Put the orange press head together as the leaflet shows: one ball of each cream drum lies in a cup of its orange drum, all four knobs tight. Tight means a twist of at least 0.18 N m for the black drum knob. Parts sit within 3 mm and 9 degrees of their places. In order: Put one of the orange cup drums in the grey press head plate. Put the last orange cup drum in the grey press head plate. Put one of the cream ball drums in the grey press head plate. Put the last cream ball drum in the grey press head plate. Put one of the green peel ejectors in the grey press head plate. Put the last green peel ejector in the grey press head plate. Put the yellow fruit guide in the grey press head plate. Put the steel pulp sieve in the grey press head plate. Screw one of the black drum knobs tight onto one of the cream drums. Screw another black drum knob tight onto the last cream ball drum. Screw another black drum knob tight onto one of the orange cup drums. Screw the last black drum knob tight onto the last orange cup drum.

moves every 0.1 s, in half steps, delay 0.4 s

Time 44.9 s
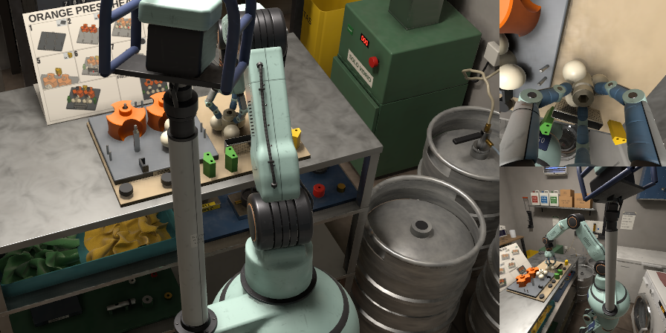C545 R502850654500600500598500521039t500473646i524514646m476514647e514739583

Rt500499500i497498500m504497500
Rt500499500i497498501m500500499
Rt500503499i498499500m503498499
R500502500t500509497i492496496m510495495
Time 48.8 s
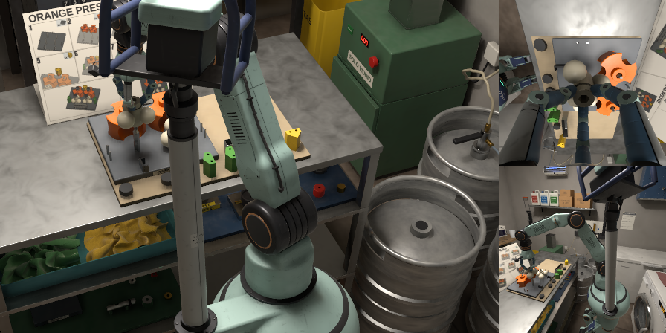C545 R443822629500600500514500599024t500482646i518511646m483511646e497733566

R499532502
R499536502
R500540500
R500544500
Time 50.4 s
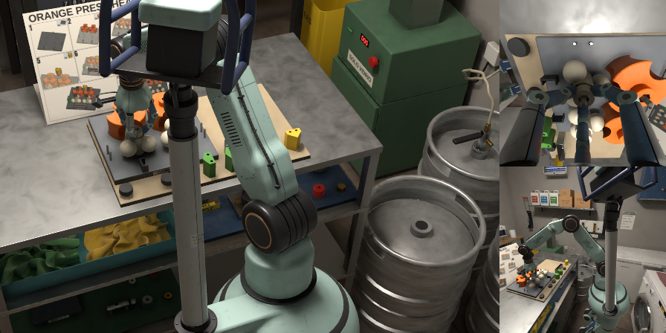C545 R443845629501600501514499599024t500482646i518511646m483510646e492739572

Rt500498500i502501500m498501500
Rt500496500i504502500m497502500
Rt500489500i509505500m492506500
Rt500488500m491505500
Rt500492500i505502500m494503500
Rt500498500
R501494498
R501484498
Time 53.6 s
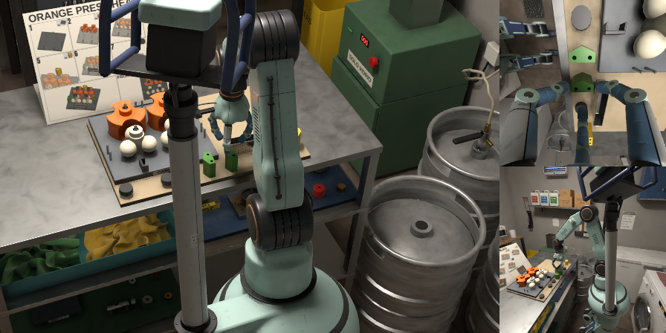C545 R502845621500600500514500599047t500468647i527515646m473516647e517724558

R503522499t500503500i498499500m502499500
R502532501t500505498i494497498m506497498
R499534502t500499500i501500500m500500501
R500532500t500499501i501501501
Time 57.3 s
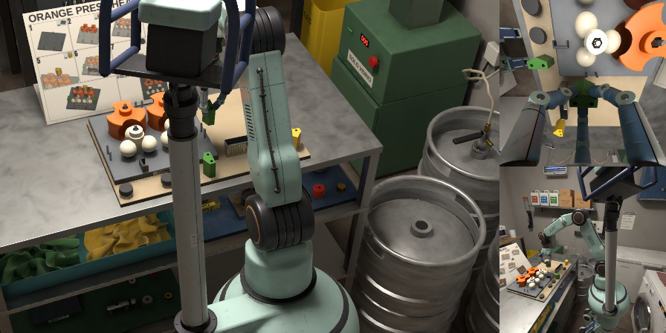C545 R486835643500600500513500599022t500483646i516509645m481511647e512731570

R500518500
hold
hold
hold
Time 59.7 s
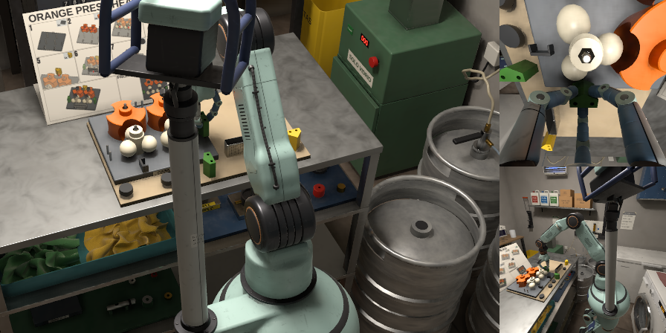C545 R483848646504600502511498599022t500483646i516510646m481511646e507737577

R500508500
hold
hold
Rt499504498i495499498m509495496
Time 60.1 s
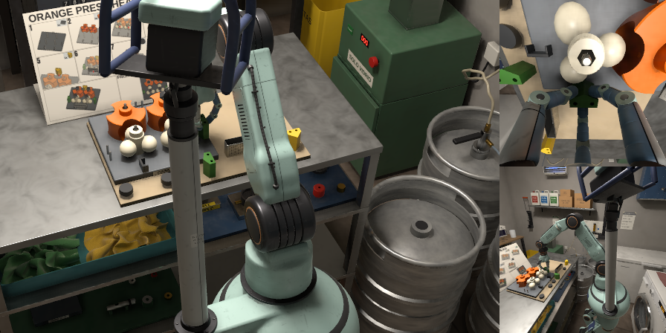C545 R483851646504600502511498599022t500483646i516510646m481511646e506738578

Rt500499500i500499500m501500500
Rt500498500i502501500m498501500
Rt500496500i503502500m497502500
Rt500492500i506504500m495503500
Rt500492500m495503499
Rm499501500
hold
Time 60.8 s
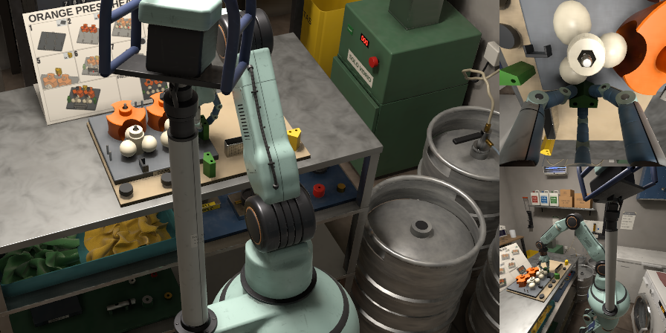C545 R483851646504600502511498599026t500481646i517510646m479512647e506738579

R498496499m501499500
R498488499m501499500
R500472500t500500501i501500501
R500452500
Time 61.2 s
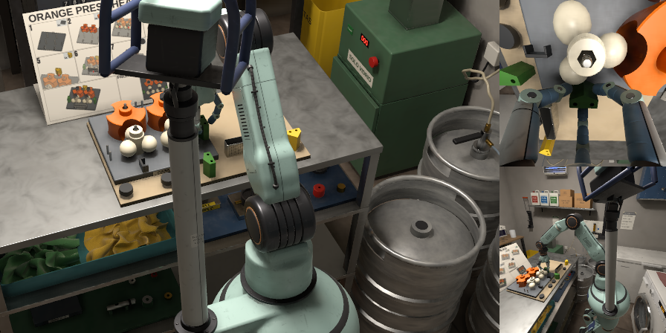C545 R483851646504600502511498599038t500473646i522513646m475514646e506738579

R501448490
R503458476
R508476454497502501500
R514490431497502503500
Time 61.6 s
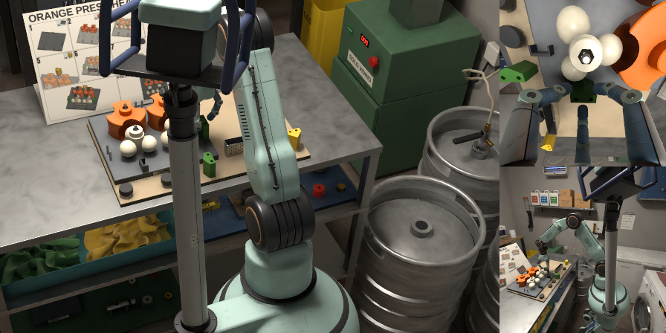C545 R483847646504600502511498599038t500473647i523514647m477514646e507737577

R519498414499502504500
R521500406499502504500
R518500416497502503500
R513500433497502503500
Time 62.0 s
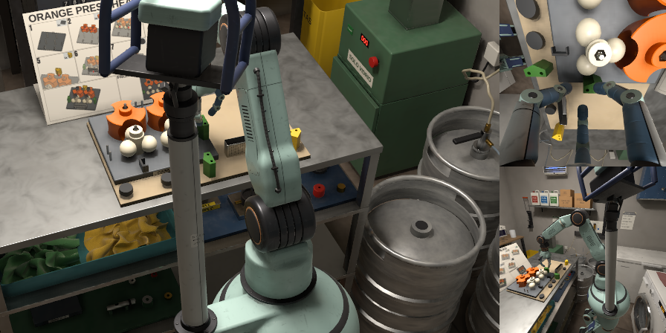C545 R484839638504600501512498599038t500473647i524514647m477514646e509732570

R507510458
R502524482497500501500
R500530494
R500524500
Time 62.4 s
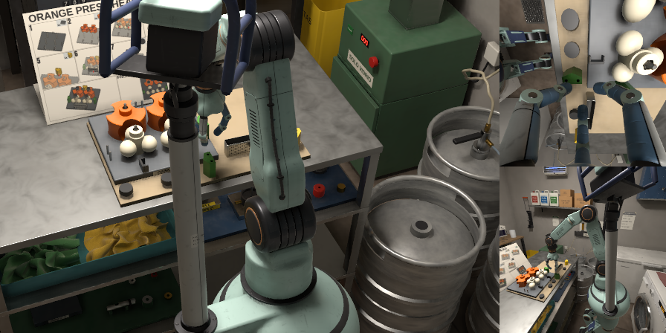C545 R488839619501600501513499599038t500473647i524514647m477513646e514724556

R500516500
hold
hold
hold
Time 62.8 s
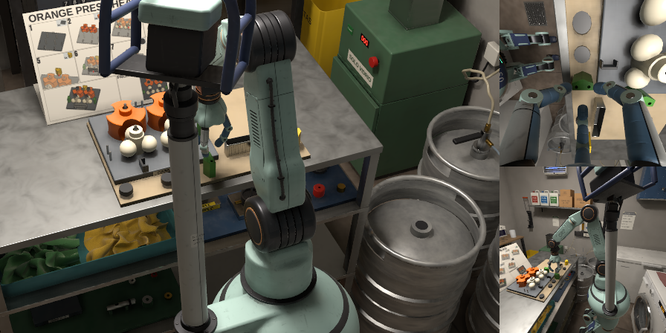C545 R488844615500600500513500599038t500473647i524514647m477513646e515724555

R500504500t500498500i501501500m498501500
R500510500
R500522500
R501532498
R502534501
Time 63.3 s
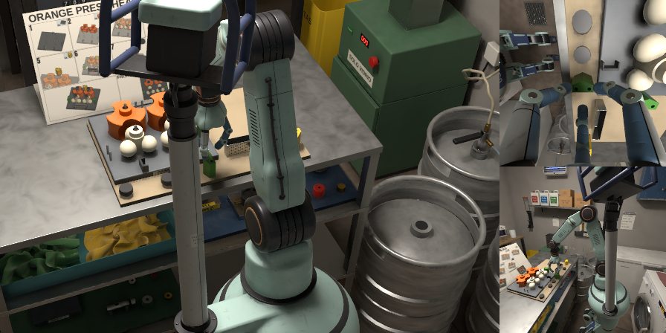C545 R488845615500600500513500599038t500473647i524514647m477514646e514724556

R502532501
R500524500
R500514500
hold
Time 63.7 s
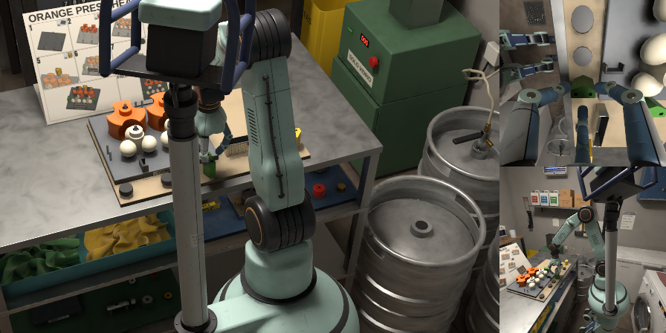C545 R488851615500600499513501599042t500471647i525514647m475514647e513725559

hold
R500500500
hold
Rt500506500i495497500m504498500
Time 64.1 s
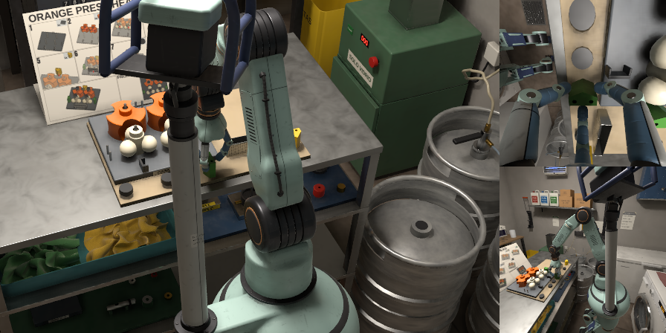C545 R489855615500600500513501599042t500471647i525514647m475515647e512727563

hold
Rt500506499i495497499m504498500
Rt500506499i495497499m504497500
Rt500506500i495497500m504497500
Rm504497500
Rt500500499i499499500m501499500
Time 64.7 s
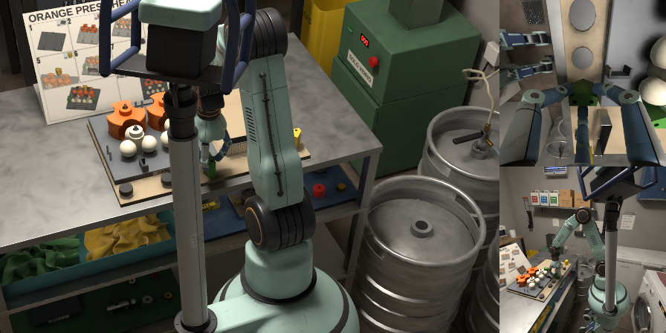C545 R489855615500600500513500599033t500476647i521512647m478513647e512727563

Rt500504498i494497497m506497497
R500500500t500508496i489494494m512494494
R500492500t500511495i486493492m514492492
R500478500t500506498i491496496m510495496
R498452499500496500500t500505498
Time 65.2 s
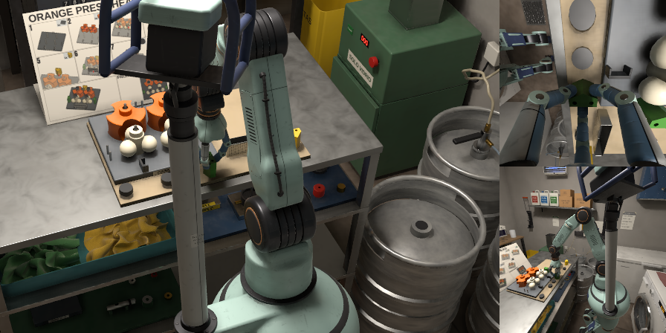C545 R489855615500600500513500599026t500480647i518510647m480511647e512727563

R492428499500488500500m509494496
R479412502500470500500i492497496
R467412504500452500500t500507497i490497496m511493495
R455422509500436500500t500508497i489496495m513493494
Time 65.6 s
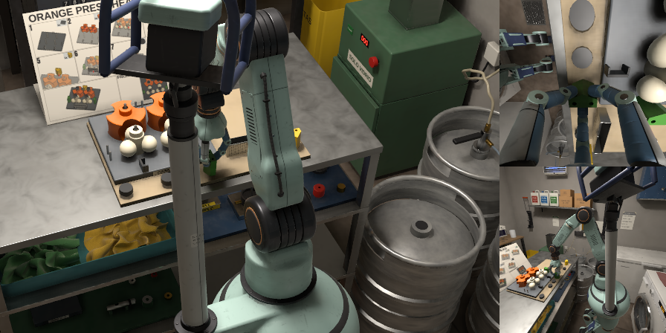C545 R489853615500600500513500599022t500482646i516508646m482511646e512726561

R446438510498426499500t500509496i488495494m514492493
R443462509498420499500
R445488508500420500500
R445498508500420500500
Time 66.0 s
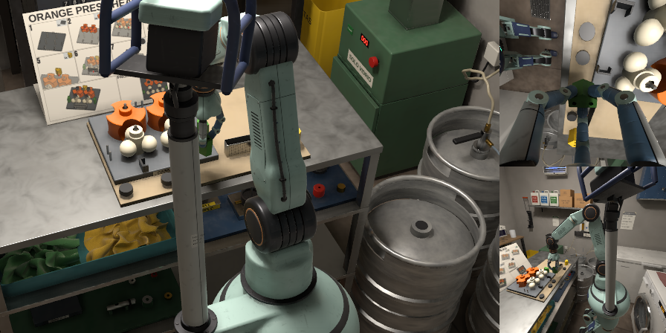C545 R484835615500600500491500600023t500482646i516509646m481510646e516722551

R445498508499420502500
R446500506499420502500
R446500506500422500500
R444500505500420500500
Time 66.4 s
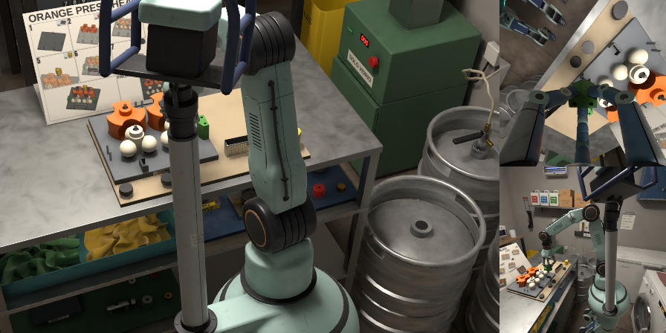C545 R472826617500600500437500578022t500482646i515508646m481511646e513723552

R446500506499420502500i488496495
R448500506501420503500
R447500508501418503500
R447502508500420500500
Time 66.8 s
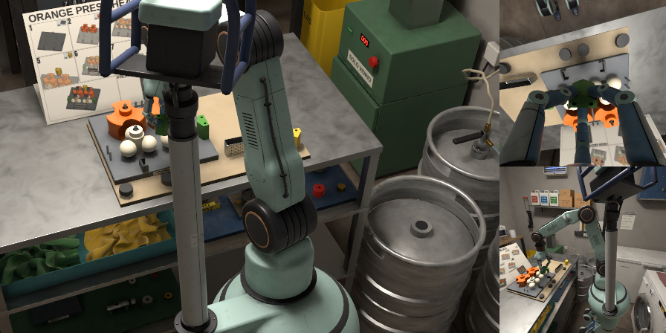C545 R460826619500600499404501528022t500482646i515508645m481511646e508726557

R447502508500422500500
R445500508499420502500
R448500506501420503500i488497495
R450500507502422501500
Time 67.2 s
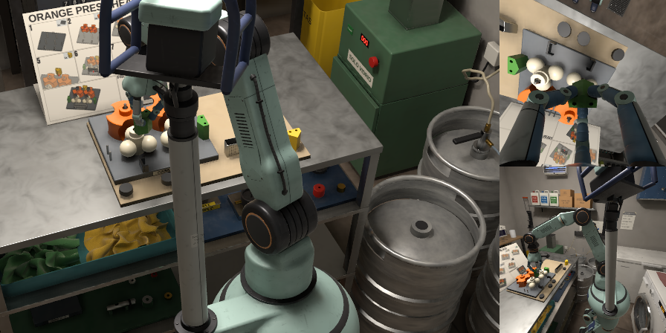C545 R448826620500600500406500467022t500482646i515508646m481510646e501729561

R451504508500426500500
R461522504499442502500
R472542502501458503500
R485554501502476501500
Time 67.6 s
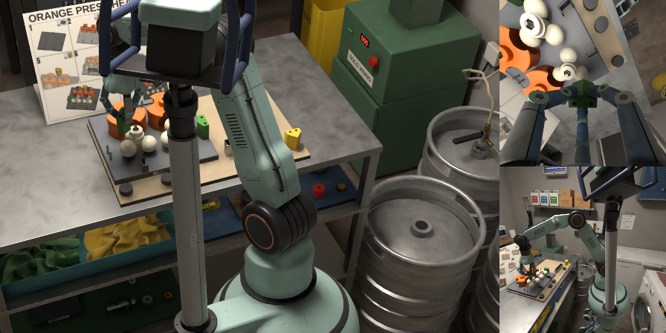C545 R437826622500600499441500419022t500482646i515508646m481510646e494733565

R494558500
R498546499t500504498i493500497m510494495
R500526500t500505497i491499496m511493494
Rt500504498i493500497m512493494
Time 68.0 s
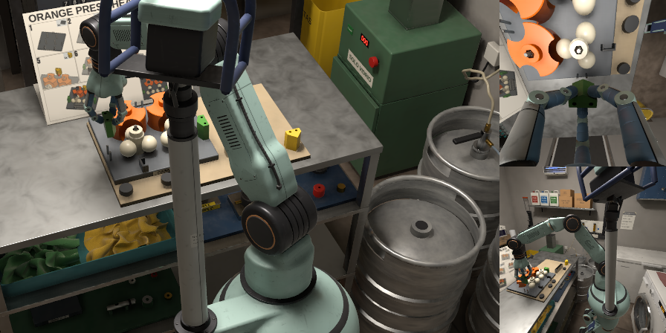C545 R428831623500600500483500401022t500483646i515509646m481510646e488738568

hold
hold
hold
R502500501499498502500
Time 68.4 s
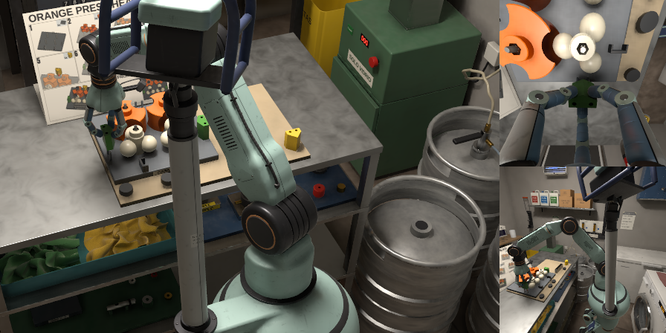C545 R427841623500600500487500401022t500482645i515509646m480510646e485741570

R504502501498498506500
R506502502499498508500
R506502502499498510500
R503504499
R503508499
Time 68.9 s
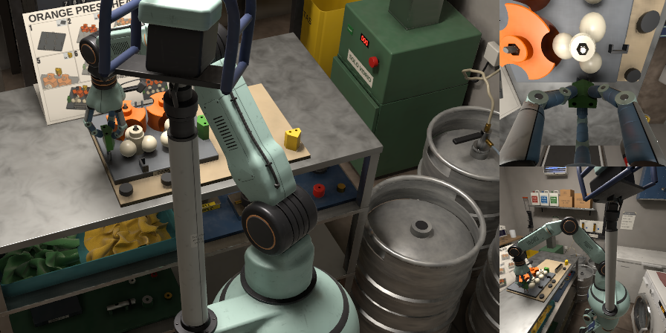C545 R427841623499600500487500401023t500482645i515509646m480510646e486741570

R500510500499500502500
R499510502
R499510502i494499498m514493494
R500510500
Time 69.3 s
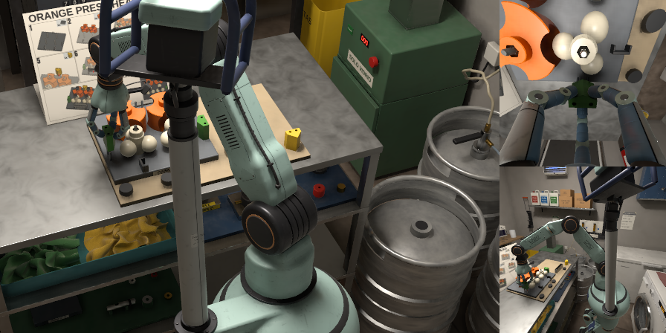C545 R428842623494600499488498401023t500482645i515509646m480510646e488740570

R501510498
R501508498
R500508500
R500510500
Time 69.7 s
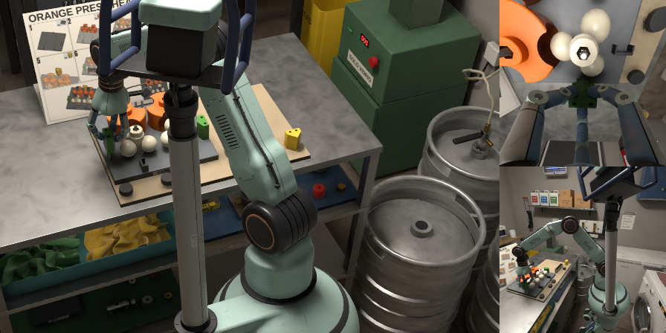C545 R428844623493600499488498401023t500482645i515509646m481510646e487740571

R500512500
R500510500
R500510500
R502510501
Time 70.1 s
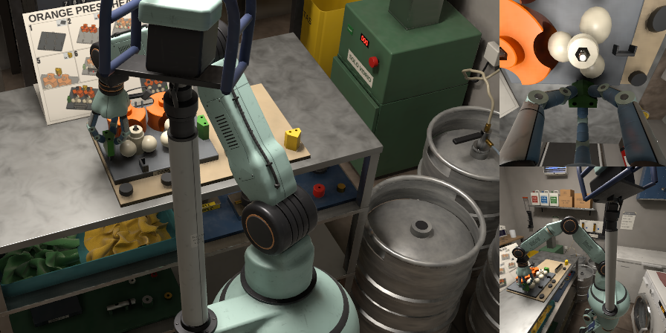C545 R428846623493600499488498401023t500482645i516509646m481511646e487741571

R502510501
R501510498t499504499i493501498
R501510498
R500510500
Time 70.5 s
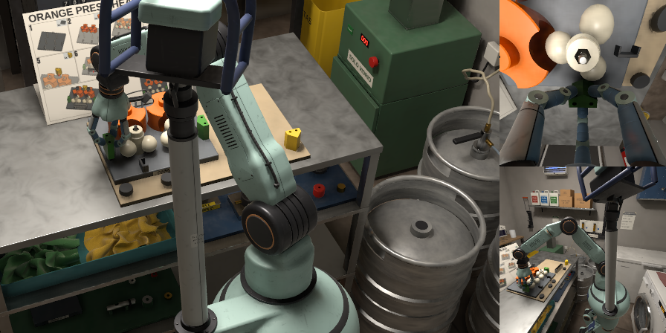C545 R428848623493600499488498401023t500482645i516509646m481511646e486742572

R500508500
hold
Rt499505498i491499497
Rt499507497i490499496m515492493
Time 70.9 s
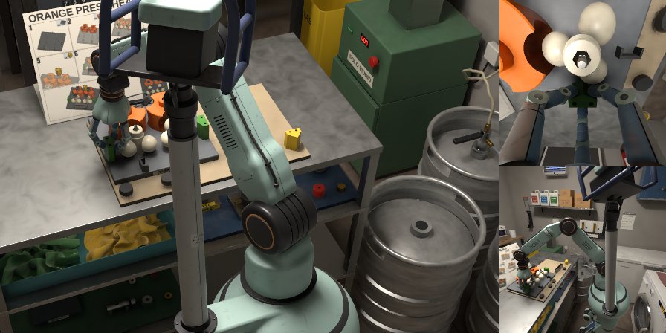C545 R428850623493600499488498401023t500482646i516509646m481510646e486742573

Rt499508496i489498495m516491492
Rt500504499i494499498m508496497
Rt500499500i501500500m501500500
Rt500497500i502501500m498501500
Rt500495500i504503500m497502500
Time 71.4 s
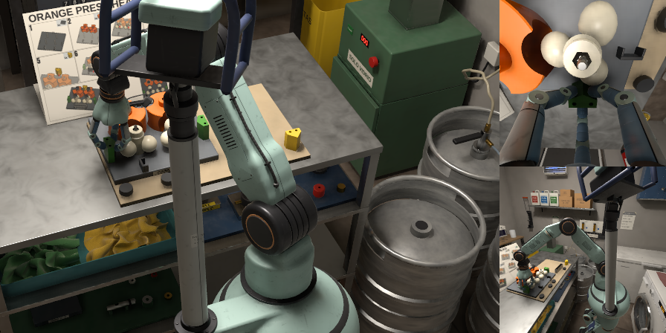C545 R428851623493600499488498401022t500482646i515509646m481510646e486743573

Rt500493500i507504500m496503499
Rt500494501i506504501m496503500
Rm498501500
Ri503501501m501500500
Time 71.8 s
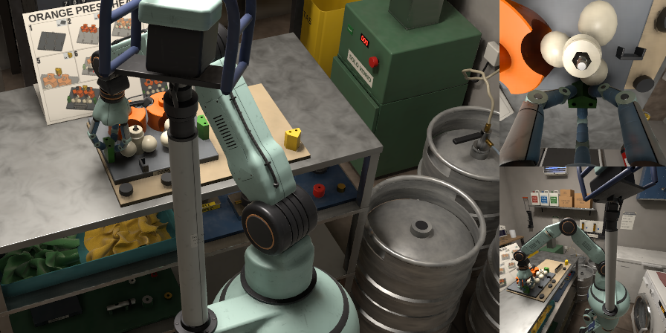C545 R428851623493600499488498401026t500480646i517509646m479511647e486743573

R500496500i503501501
R499486502
R501466503
R503442503i500499500
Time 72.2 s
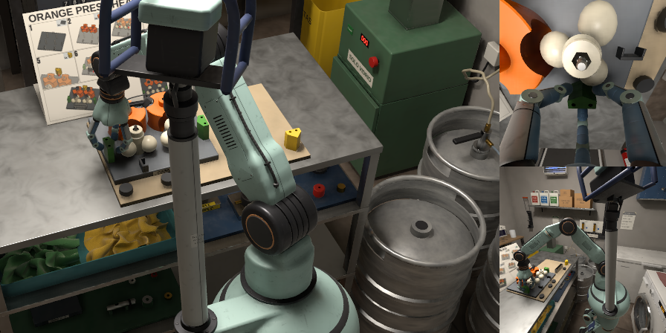C545 R428851623493600499488498401037t500474646i522513646m475514646e486743573

R515434505500506500500
R534444505499514497500i499500500
R561460507499522497500
R585482510499532497500
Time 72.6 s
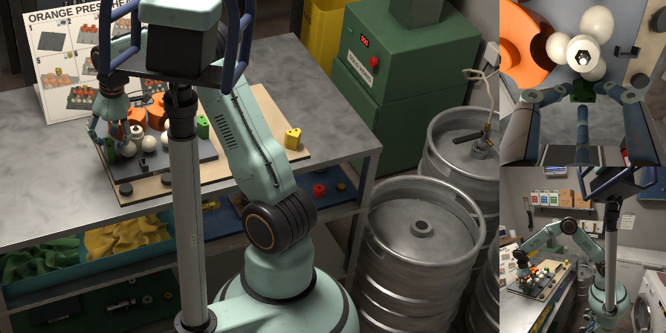C545 R428846624493600499488498401038t500474647i524514647m477514646e487742572

R600496515497538497500
R602500516497540497500
R601500518499540497500
R604498516499540497500
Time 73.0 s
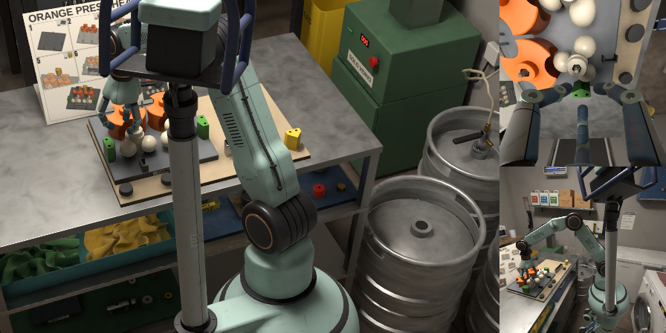C545 R438835625493600499475498403038t500474647i523514647m477514646e493736568

R605498514497542497500
R601500513497540495500
R600500515499540496500
R602500516499540496500
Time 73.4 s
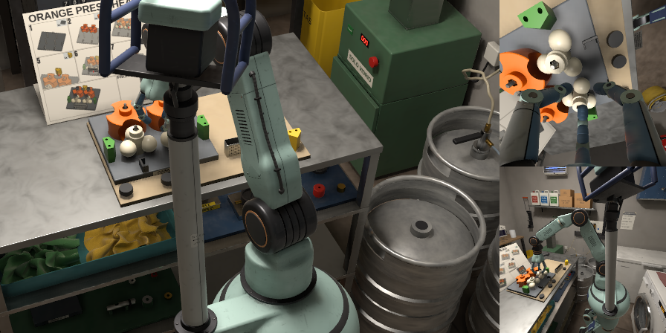C545 R461835628494600499447496415038t500474647i523514647m477513646e504730565

R604500516499540496500
R610502518499542496500
R605506519499540497500
R605512519499540497500
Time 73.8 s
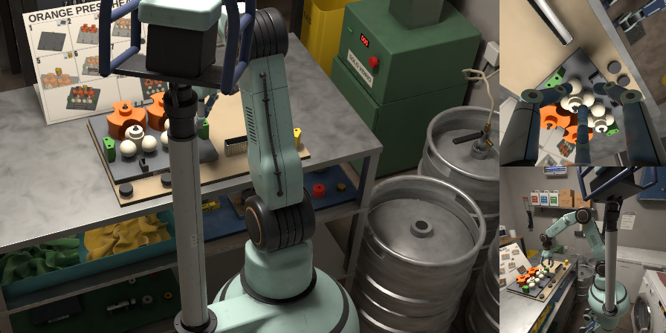C545 R483835632496600500423496436037t500474647i523514647m477514646e512727563

R605518519499540496500
R604518516499540496500
R606518517499540496500
R605518519499540496500
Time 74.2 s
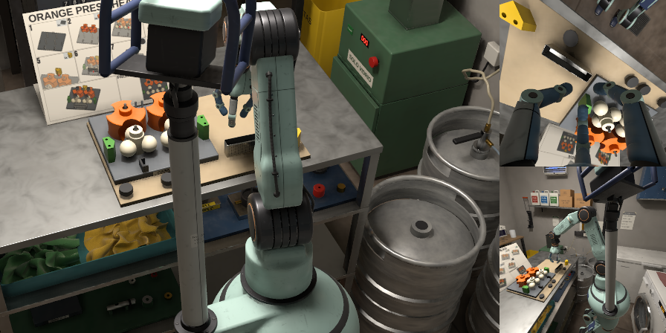C545 R507836635497600500407497463037t500474647i523514647m477514646e518726563

R591518516501536496500
R575516513501530496500
R549516509501518498500
R523514505501508498500
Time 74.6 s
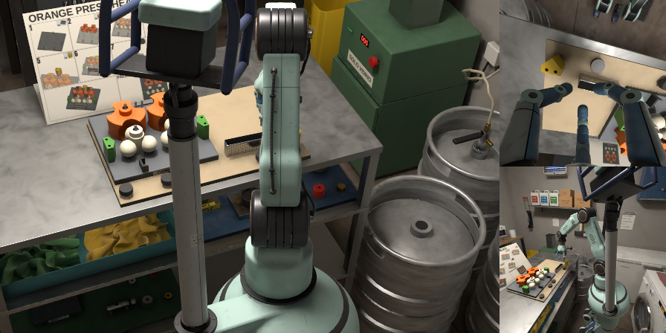C545 R531840639499600499400498493037t500474647i523514647m477514646e524728567

R506510502
R500506500
hold
R500500500500502500500
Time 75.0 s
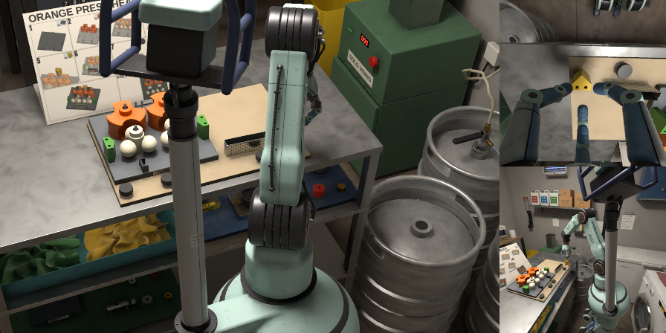C545 R545843642499600500401499512037t500474647i523514647m477514646e530730572

hold
R500500500500500500500
hold
R498502499t500497500i502501500m498501500
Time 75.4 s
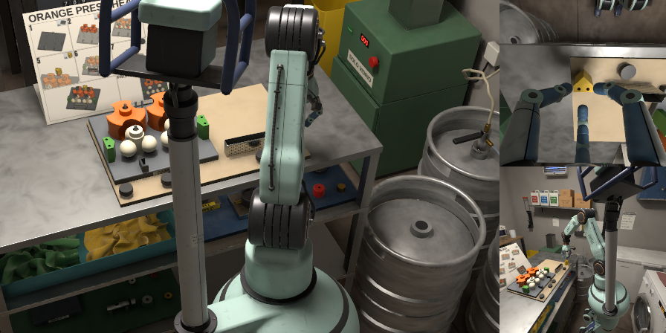C545 R545845642500600500401500512037t500474647i523514647m477514646e530731573

R499506497
R499514497500502500500t500498500
R500524500
R500532500500502500500
R500536500
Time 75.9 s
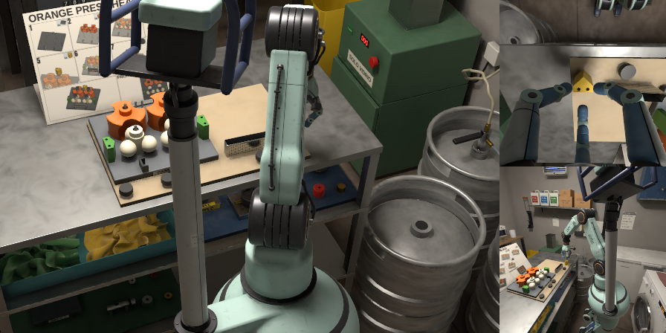C545 R545845642500600500401500512040t500472647i524514647m476514646e530731573

R498530499
R499518497
R500508500
R500502500
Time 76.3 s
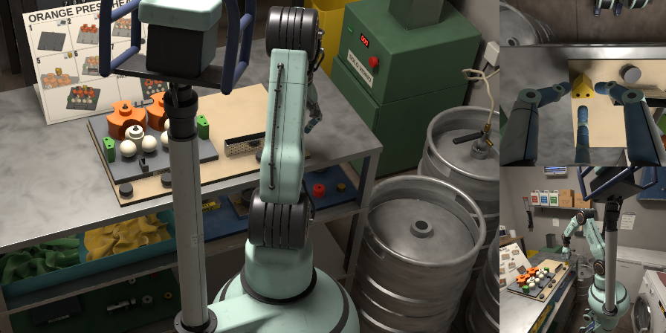C545 R545851641500600500401500514042t500471647i525515647m475515646e530732575

hold
hold
Rt500505500i495497500m504498500
hold
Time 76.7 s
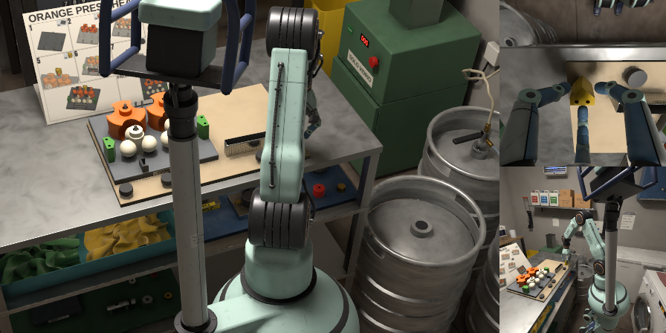C545 R545854641500600500401500514042t500471647i525515647m475515646e531734578

Rt500505500i495497500m504498500
Rt500505500i495497500m504498500
Rt500505500i495497500m504498500
Rt500505500i495497500m504498500
Rt500503500i495497500m499500500
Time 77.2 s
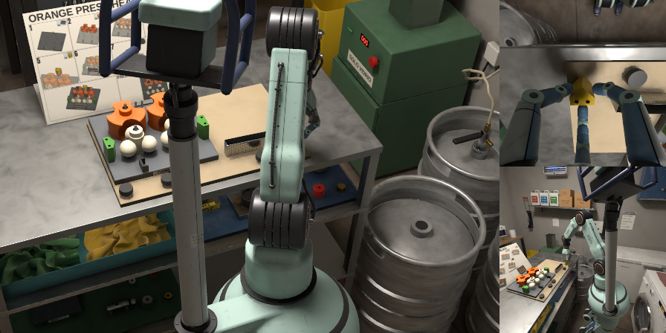C545 R545854641500600500401500514034t500475647i521513647m478513646e531734578

Rt500503499i496497498m503497499
Rt500507497i491494495m509494496
Rt500508496i490494494m512493495
Rm511494495
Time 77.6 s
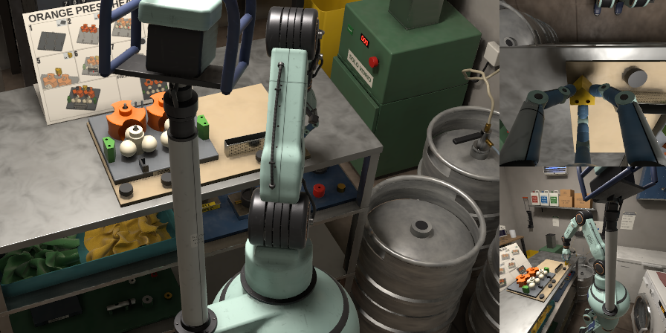C545 R545854641500600500401500514026t500480647i517510648m480512647e531734578

hold
R500498500
R500494500
R497480501
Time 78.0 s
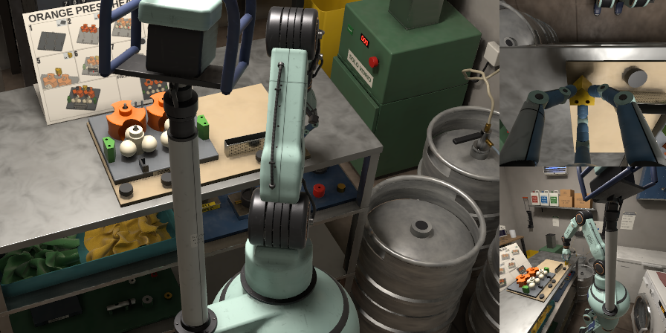C545 R545854641500600500401500514024t500481647i515509647m481511647e531734578

R493460502
R479442506
R459430510
R443426513
